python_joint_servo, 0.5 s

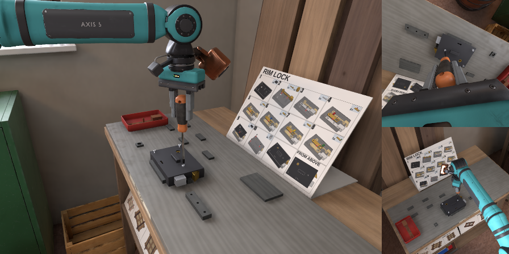R joints 7 6 85 0 88 -44, 715 -77 213, 0 0 -100, -61 80 0, 33. Camera 464 -708 478, 37 84 -41, 92 -40 0
arm.servo_j([0.116, 0.102, 1.492, -0.003, 1.543, -0.767])
arm.gripper.move(0.033)

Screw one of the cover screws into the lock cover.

arm.servo_j([0.122, 0.102, 1.490, 0.002, 1.542, -1.914])
arm.gripper.move(0.023)
